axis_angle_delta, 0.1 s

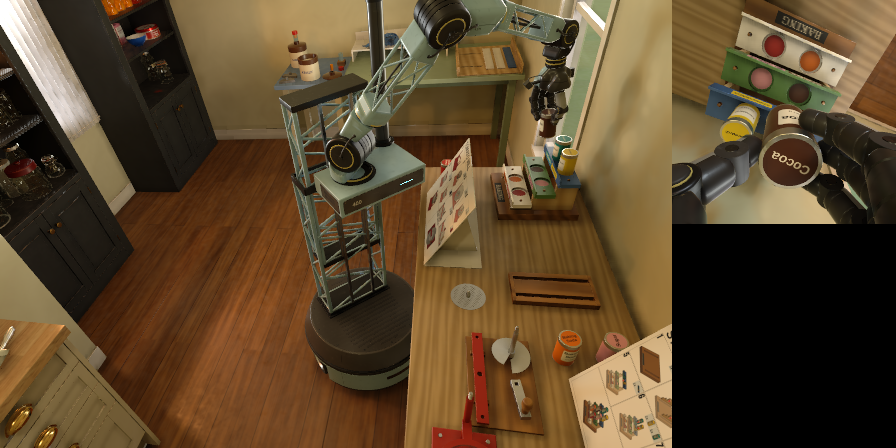R 313 653 351, 4 8 -100, -95 33 -2, 47, tips 0 -31 175, 30 21 177, 0 39 178, -30 23 177. Base. Camera 1201 -566 1084, -71 29 -64, 47 87 -12

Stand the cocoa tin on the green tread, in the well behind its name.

position: -1.8 1.8 -6.3; rotation: 0.12 -0.08 0.99 5.2; gripper: 3.3; thumb: 0.0 2.2 -0.7; index: 0.0 -0.8 -0.3; middle: 0.0 -1.9 -0.4; ring: 0.0 -1.0 -0.3
base: 0.0 0.0 0.0
